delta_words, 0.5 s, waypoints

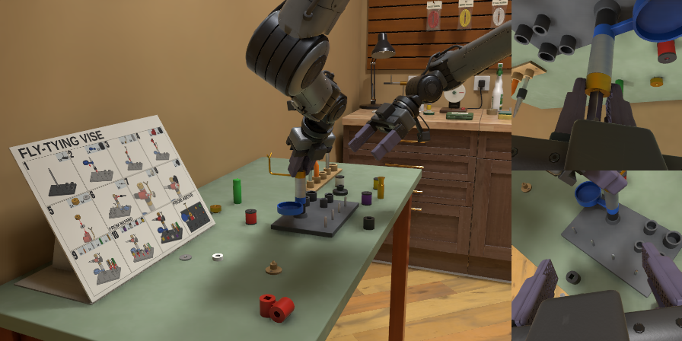R 259 250 1187, -72 64 -27, -35 0 94, 94. L 97 292 1171, -24 81 53, -91 0 -41, 25. Base. Camera 424, -1 24 97, 100 3 0

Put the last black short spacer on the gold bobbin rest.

R right 0 L near 1 tipaway 0 open 23 B500500500
